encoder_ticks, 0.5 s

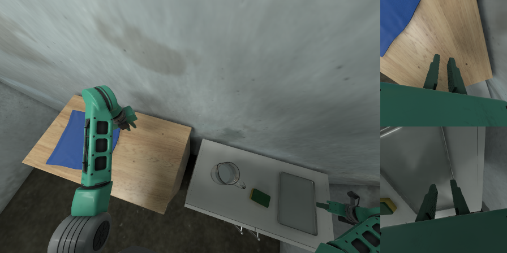R joints 54 6 50 26 150 98 -82, 320 -676 74, 1 -1 -100, -3 -100 1, 30. L joints 17 -41 87 62 127 139 -25, 388 354 254, 0 0 -100, 71 -71 0, 18. Torso joints 440. Base. Head 17 68. Camera 254 16 838, 36 11 -93, 29 -96 0
2662,2119,2613,2349,3755,3166,1115,30,2241,1583,3038,2752,3493,3624,1766,18,440,0,0,2048,2241,2822

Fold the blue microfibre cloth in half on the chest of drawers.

2545,1812,2815,2557,3682,3316,1273,30,2242,1583,3038,2752,3493,3624,1765,18,440,0,0,2048,2241,2822
